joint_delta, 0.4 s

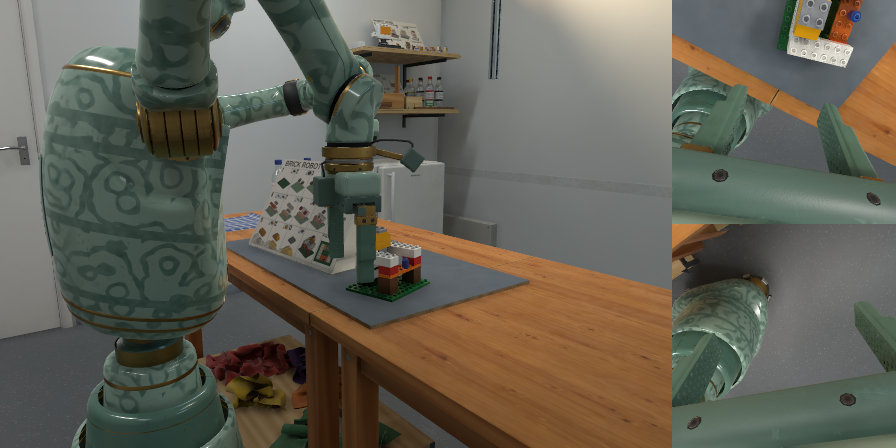R joints 14 138 -24 144 125 -50 46, 294 -373 206, 0 0 -100, 0 -100 0, 110. L joints 112 22 -87 106 -117 115 -101, 443 50 271, 0 -1 -100, 54 -84 1, 60. Torso joints 256. Base. Camera 91 -982 386, 28 94 -20, 96 -29 -1

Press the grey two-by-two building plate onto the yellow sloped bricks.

done
